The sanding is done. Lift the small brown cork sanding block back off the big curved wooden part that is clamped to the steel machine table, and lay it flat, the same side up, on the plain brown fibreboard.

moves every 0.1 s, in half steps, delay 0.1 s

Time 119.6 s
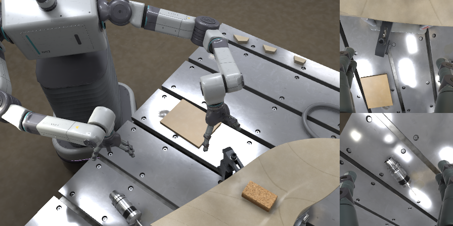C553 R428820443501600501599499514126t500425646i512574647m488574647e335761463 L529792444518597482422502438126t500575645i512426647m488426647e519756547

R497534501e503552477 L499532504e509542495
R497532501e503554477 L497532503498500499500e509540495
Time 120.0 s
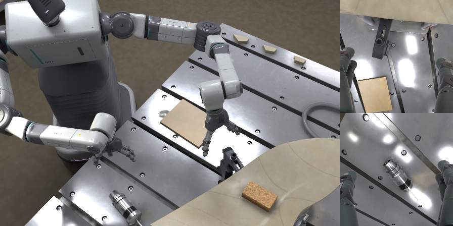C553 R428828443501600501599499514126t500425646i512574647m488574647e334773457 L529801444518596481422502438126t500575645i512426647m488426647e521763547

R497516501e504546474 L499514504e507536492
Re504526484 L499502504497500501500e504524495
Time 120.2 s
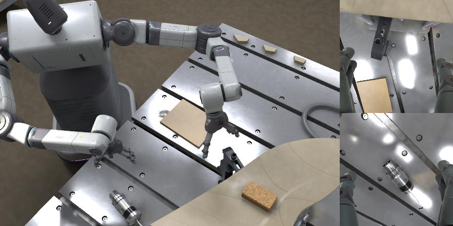C553 R428831443501600500599499514126t500425646i512574647m488574647e334779454 L529804444518597481422502438126t500575645i512426647m488426647e522766548

L498494506e500512496
R499492504498500499500 L500490506
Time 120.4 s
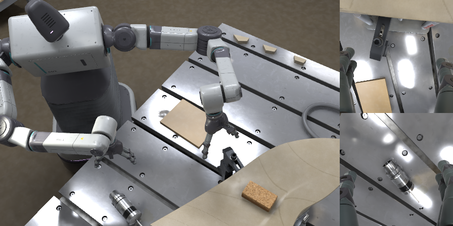C553 R428831443501600500599499514126t500425646i512574647m488574647e334782452 L529804443517596480422501438126t500575645i512426647m488426647e523768548

hold
hold
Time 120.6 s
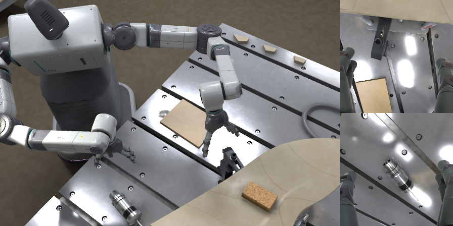C553 R428830443501600499599499514126t500425646i512574647m488574647e334781452 L529802444518596479422501438126t500575645i512426647m488426647e523767549

hold
L506496490498498499500t500499500i500501500m500501500
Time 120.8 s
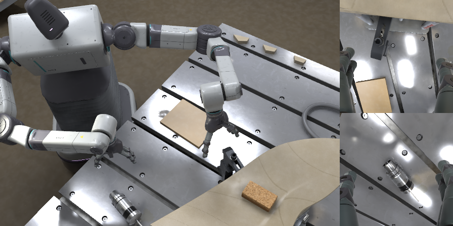C553 R428831443501600500599499514126t500425646i512574647m488574647e334781452 L529803444517596480422501438126t500575645i512426647m488426647e523768548

L514492480498496499500t500494502i500504502m500504502
L522488466496494499500t500498500i500502500m500502500
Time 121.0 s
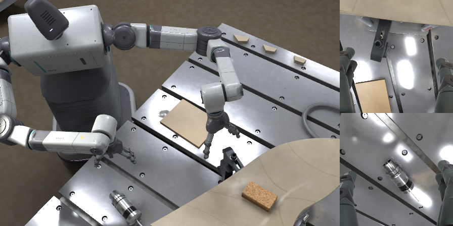C553 R428831443501600500599499514126t500425646i512574647m488574647e334781452 L530803442518596479422501437126t500574646i512427647m488427647e523769547

L531484450495490496500t500497501i500503501m500503501
L539482434493486495500t500490503i500508502m500508502
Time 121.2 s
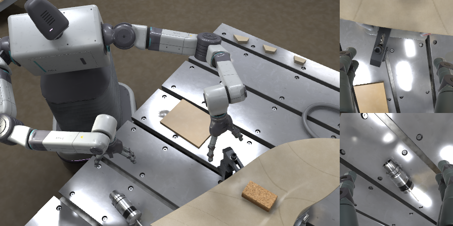C553 R428831443501600500599499514126t500425646i512574647m488574647e334781452 L534802438519596478424500435126t500572646i512429647m488429647e522773542

L544482421491482494500t500497499i500503499m500503499
L546484417490480494500t500494499i500506499m500506499
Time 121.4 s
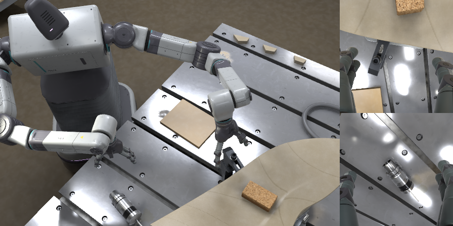C553 R428831443501600500599499514126t500425646i512574647m488574647e334781452 L539800429521595477428499430117t500567648i512433648m488433648e520776534

L545486419490480494500t500500499i500500499m500500499
L541488428491482494500t500488502i500509502m500509502
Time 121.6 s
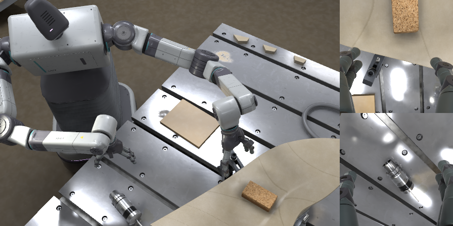C553 R428831443501600500599499514126t500425646i512574647m488574647e334781452 L544799420524594476434498425112t500565647i512435647m488435647e517778524

L538492438491486494500t500500499i500502499m500502499
L532502452493490495500t500500498i500505499m500505499
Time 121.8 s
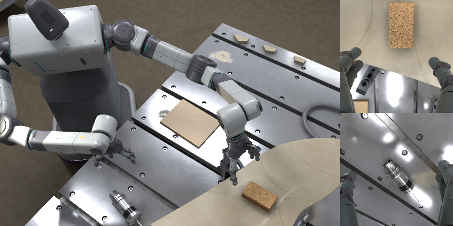C553 R428831443501600500599499514126t500425646i512574647m488574647e334781452 L549798412527593475439497421105t500560648i512438648m488438648e514777515

L527508465495494496500t500502498i500500498m500500498
L519514480t500498499i500503499m500503499
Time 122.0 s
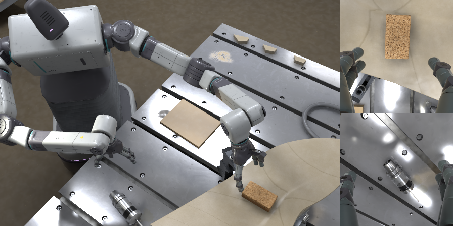C553 R428831443501600500599499514126t500425646i512574647m488574647e334781452 L552799407529592474441496419105t500562646i512440647m488440647e512775510

L511518489t500496500i500503500m500503500
L503512497i500501500m500501500
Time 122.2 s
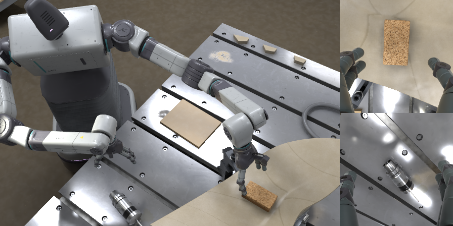C553 R428831443501600500599499514126t500425646i512574647m488574647e334781452 L554801405529592474441496419102t500561646i512442647m488442647e510775507

Lt500494501i500505501m500505501
Lt500499500i500501500m500501500
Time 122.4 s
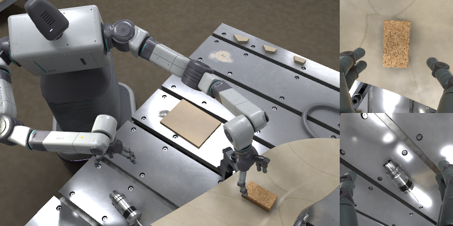C553 R428831443501600500599499514126t500425646i512574647m488574647e334781452 L555802404530592474441496419099t500559646i512443647m488443647e510775507

Lt500499500i500503500m500503500
L499498502t500496500i500504500m500504500
L503506497t500497500i500502500m500502500
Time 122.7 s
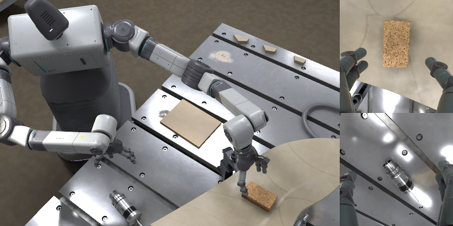C553 R428831443501600500599499514126t500425646i512574647m488574647e334781452 L554802404530592474441496419095t500557646i512445647m488445647e510775507

L507516492t500501500i500499500m500499500
L511528487
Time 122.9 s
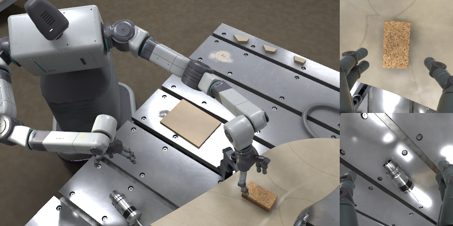C553 R428831443501600500599499514126t500425646i512574647m488574647e334781452 L555803404530592473441496419090t500554646i512447647m488447647e510775507

L517534485t500499500i500501500m500501500
L516538487t500497500
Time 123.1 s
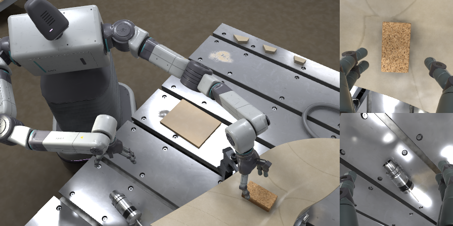C553 R428831443501600500599499514126t500425646i512574647m488574647e334781452 L557806402530592474441496419093t500556646i512446647m488446647e509775505

L511536489t500491500i500506500m500506500
L507532492t500497500i500503500m500503500
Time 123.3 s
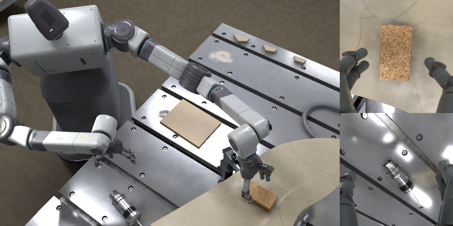C553 R428831443501600500599499514126t500425646i512574647m488574647e334781452 L559811400530592474441496419091t500554646i512447647m488447647e508775503

L505524493t500495500i500504500m500504500
L503516497t500503500i500501500m500501500
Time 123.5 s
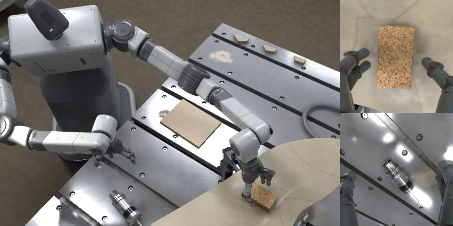C553 R428831443501600500599499514126t500425646i512574647m488574647e334781452 L560815399530592474441496419083t500550646i512450647m488450647e506776501

L502510501t500500499i500502500m500502500
Lt500492500i500508500m500508500
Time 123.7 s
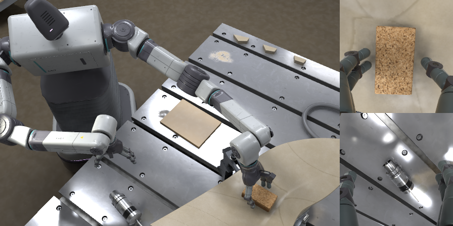C553 R428831443501600500599499514126t500425646i512574647m488574647e334781452 L561817398530592474441496419082t500550646i512451647m488451647e506776500

Lt500498500i500501500m500501500
Li500501500m500501500
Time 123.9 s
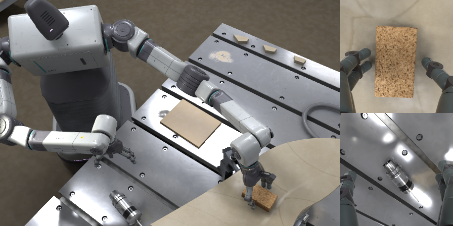C553 R428831443501600500599499514126t500425646i512574647m488574647e334781452 L561818398530592474441496419079t500549646i512453647m488453647e506776500

Lt500497500i500505500m500505500
Lt500490500i500511500m500511500
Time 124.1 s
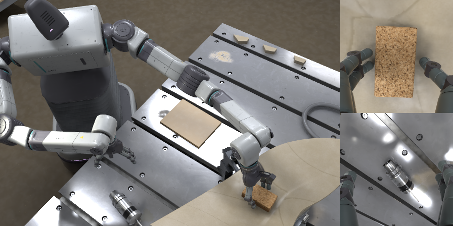C553 R428831443501600500599499514126t500425646i512574647m488574647e334781452 L561818398530592474441496419077t500547646i512454647m488454647e506776500

Li500512500m500512500
Lt500490500i500510500m500510500
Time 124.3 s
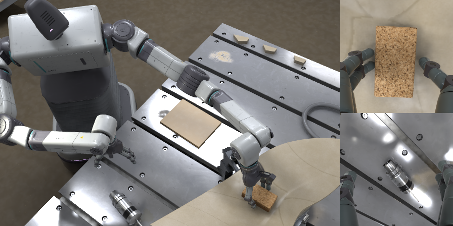C553 R428831443501600500599499514126t500425646i512574647m488574647e334781452 L561818398530592474441496419068t500544646i512459647m488459647e506776500

Lt500500499i500501500m500499500
Lt500491498i500506499m500506499
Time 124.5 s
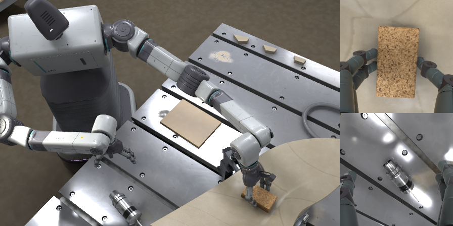C553 R428831443501600500599499514126t500425646i512574647m488574647e334781452 L561818398530592474441496419059t500540646i512464647m488464647e506776500

Lt500480496i500513497m500514497
Lt500473493i500520495m500520495
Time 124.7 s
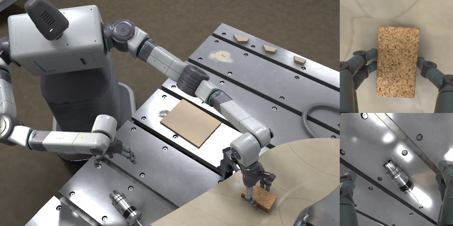C553 R428831443501600500599499514126t500425646i512574647m488574647e334781452 L561818398530592474441496419059t500539646i512464647m488463647e506776500

hold
Lt500473493i500521495m500521495
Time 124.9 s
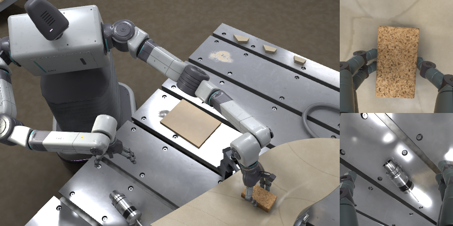C553 R428831443501600500599499514126t500425646i512574647m488574647e334781452 L561818398530592474441496419056t500538645i512465647m488465646e506776500

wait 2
L496482505
L494466509
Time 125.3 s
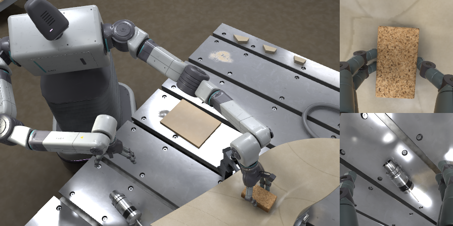C553 R428831443501600500599499514126t500425646i512574647m488574647e334781452 L561818398530592474441496419056t500538645i512465647m488465646e506776500

L489452522
L483446538
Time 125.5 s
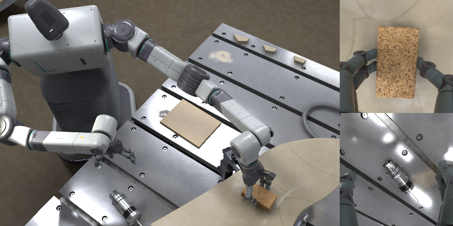C553 R428831443501600500599499514126t500425646i512574647m488574647e334781452 L561815398530592473441496419056t500538645i512465647m488465646e506775501

L475454563e529522552
L466466585
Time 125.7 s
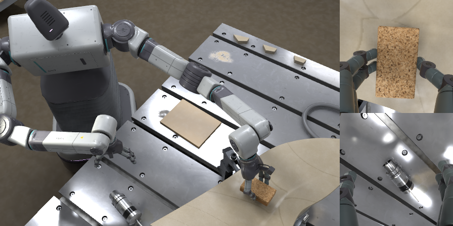C553 R428831443501600500599499514126t500425646i512574647m488574647e334781452 L559810402530592473441496419056t500538645i512465647m488465646e509776505

L457480597
L451488601502500501500
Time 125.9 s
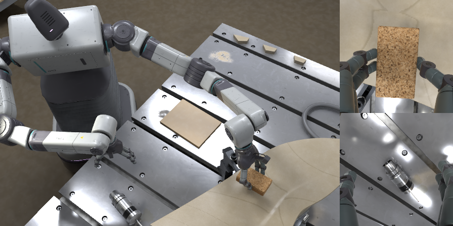C553 R428831443501600500599499514126t500425646i512574647m488574647e334782452 L555806411530591473441496419056t500538645i512465647m488465646e514779515

L449496600
L453502597
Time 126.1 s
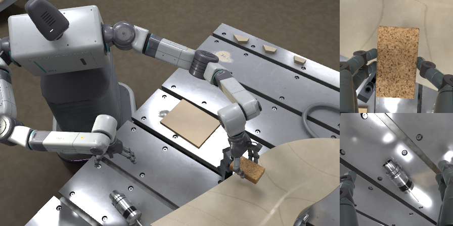C553 R428831443501600500599499514126t500425646i512574647m488574647e334781452 L550805422531591473441496419056t500538645i512465647m488465646e518779528

L457500593502502501500
L459494591
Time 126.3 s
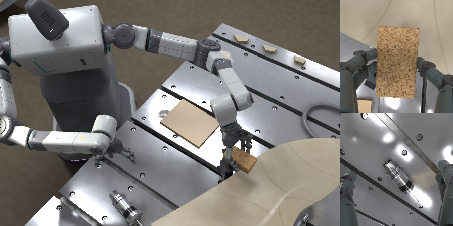C553 R428831443501600500599499514126t500425646i512574647m488574647e334781452 L545806432531591474441497419056t500538645i512465647m488465646e522775540

L460494585503502503500
L461498581503502503500e487374570
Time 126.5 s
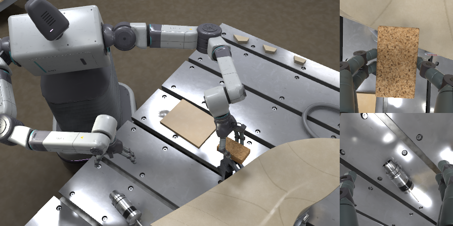C553 R428831443501600500599499514126t500425646i512574647m488574647e334782452 L540806442531591474441497420056t500538645i512465647m488465646e523763552

L460506585e474392565
L454514594e465406568
